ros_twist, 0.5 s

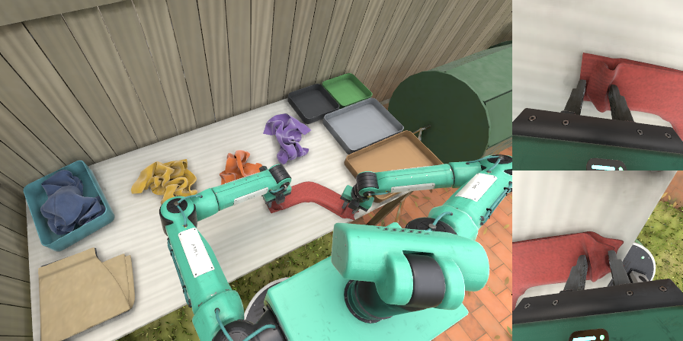R 333 -357 20, 0 0 -100, -84 -54 0, 33. L 492 -86 21, 0 0 -100, -3 -100 0, 36. Base. Camera 87 221 1067, 47 -25 -85, -44 -90 2

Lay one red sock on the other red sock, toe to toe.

right_twist: {linear: {x: -0.001, y: 0.000, z: 0.064}, angular: {x: 0.00, y: 0.00, z: 0.00}}
right_gripper: {position: 0.033}
left_twist: {linear: {x: -0.002, y: 0.001, z: 0.086}, angular: {x: 0.00, y: 0.00, z: 0.00}}
left_gripper: {position: 0.036}
cmd_vel: {linear: {x: 0.000, y: 0.000}, angular: {z: 0.000}}
